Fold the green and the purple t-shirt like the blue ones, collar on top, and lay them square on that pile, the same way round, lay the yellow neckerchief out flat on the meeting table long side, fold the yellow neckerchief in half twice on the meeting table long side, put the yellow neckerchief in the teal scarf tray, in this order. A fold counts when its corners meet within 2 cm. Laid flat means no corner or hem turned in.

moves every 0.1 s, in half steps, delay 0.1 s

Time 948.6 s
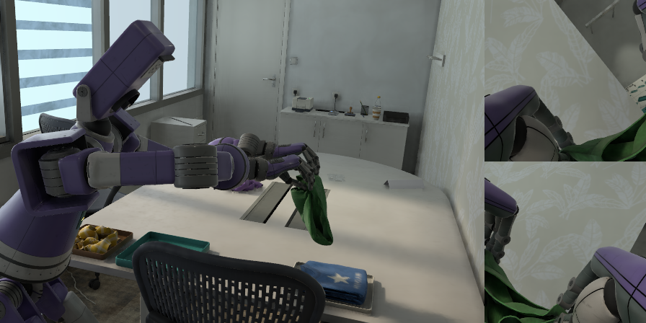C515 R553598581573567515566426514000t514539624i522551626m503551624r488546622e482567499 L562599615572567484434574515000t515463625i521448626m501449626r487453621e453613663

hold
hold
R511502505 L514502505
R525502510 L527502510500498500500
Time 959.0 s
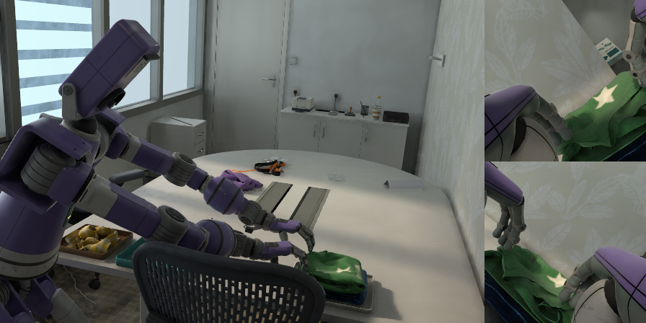C515 R552674599558581509580441512040t516519624i521574625m504574625r488574622e460620537 L562673633556581482423558525039t515480624i521426625m504426625r487426622e452614653

hold
hold
hold
hold
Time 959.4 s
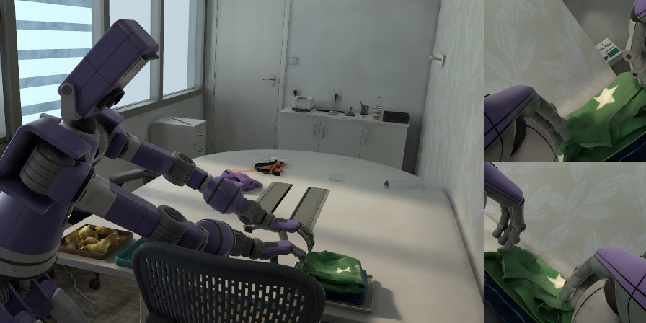C515 R552673599558581509580441512040t515519624i521574625m504574625r488574622e460620537 L562673633556581482423558525039t515480624i521426625m504426625r487426622e453614653

hold
R500488500500500503500 L502486501500500503500
R500476497500500507500 L500472503503502507500
R499462494497498510500 L498460503503502510500
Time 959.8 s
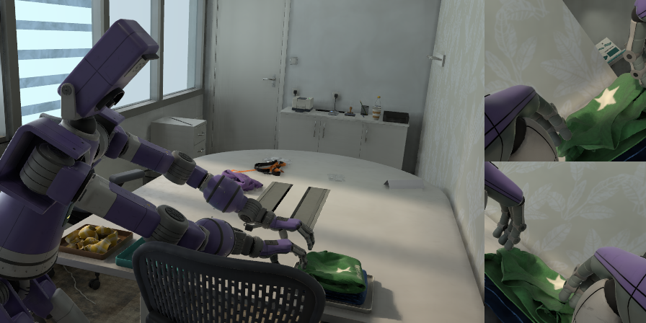C515 R552672599558581509580442512040t515519624i521574625m504574625r488574622e461619537 L562672633555582482422558525039t515480624i521426625m504426625r487426622e452613654

R499452494498498513500 L499454502504504512500
R503448495497498515500 L500450503504504515500
R506448492497498518500 L502448504506504516500
R503450492496496519500e522456479 L503452502506506519500
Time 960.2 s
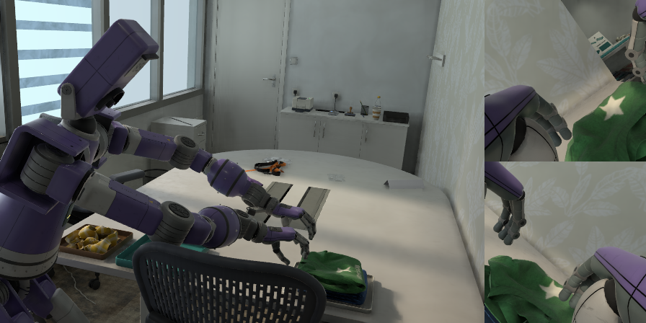C515 R552662598550586508585450514040t515519624i521574625m504574625r488574622e465614530 L562662634548586484418550528039t515480624i521426625m504426625r487426622e454600659

R504446491496496519500e523452482 L505450506506506519500
R504446491496496519500 L509448511507504517500
R504448488496498519500 L512450514509504519500e526440460
R505446486495498521500 L515446510508506520500e520466465
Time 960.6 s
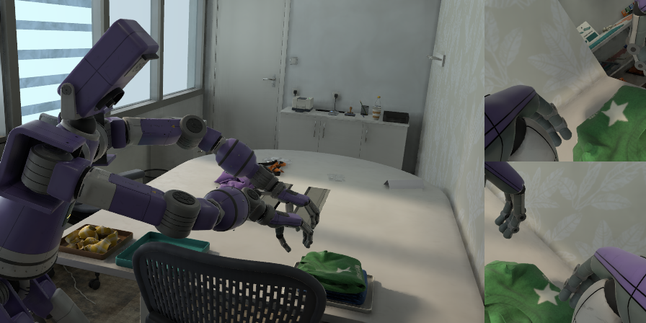C515 R552651596537593507591463517040t515519624i521574625m504574625r488574622e470605526 L563652635535592486414538534039t515480624i521426625m504426625r487426622e461581654

R505450489495496521500 L513452509507506522500e514486466
R506460492498496516500 L513460509507502517500e513496468
R504472491499498512500 L510470507505502513500
R502484494498500506500 L505484503
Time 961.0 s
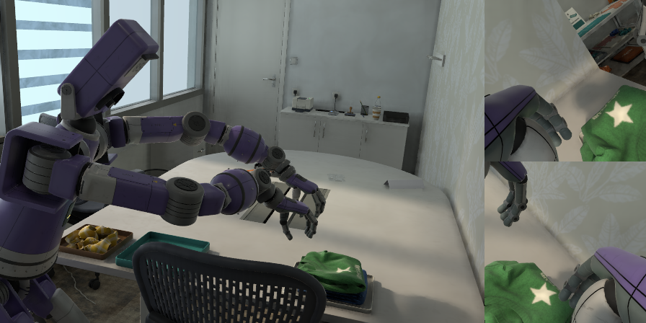C515 R553640593522597505595477520040t515519624i521574625m504574625r488574622e472596525 L565640638521597491411522539039t515480624i521426625m504426625r487426622e465577647

hold
hold
hold
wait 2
R500482500501492498500t500505500i500496500m500496500r500494500 L500500503500494497500t500495500i500506500m500505500r500506500
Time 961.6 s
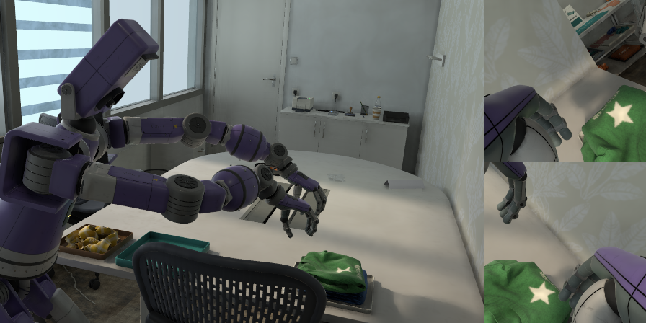C515 R552639593520598504596479521040t515519624i521574625m504574625r488574622e473595525 L566639638519598491411521540039t515480624i521426625m504426625r487426622e466577644

R500462500501486496500 L500498503496488492500t500489500i500512500m500511500r500511500
R496444499502480494500t500505500i500496500m500496500 L500494503494484488500t500488500i500513500m500512500r500512500
R491436499502474494500t500503499i500499500m500499500 L502494504493480485500t500497500i500502500m500502500r500506500
R490430497502472494500t501512497i500494499m500497499e504468459 L501496506493478483500t501492498i500505498m500502499r500504500
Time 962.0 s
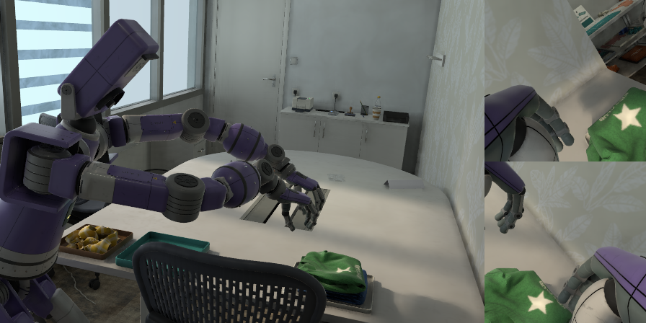C515 R552632593523597507593476529031t515524625i521570625m504570625r488568622e473592521 L566639639525596491409527532019t515471624i521437626m504436625r487436622e464574648

R487430498503472492500t500501500i500499500m500500501e504464459 L501496506493478483500t500499500i500503500m500502500
R484432501501472491500t501509498i500495499m500497499e501472464 L498496506492480484500t500498500m500504500r500502500
R483434503501472491500t500495502i500501501m500499501 L499498504492480484500t499499501m500504501
R482434502502472494500t500495501m500499500 L501500506492478484500t501489497i500506498m500503499
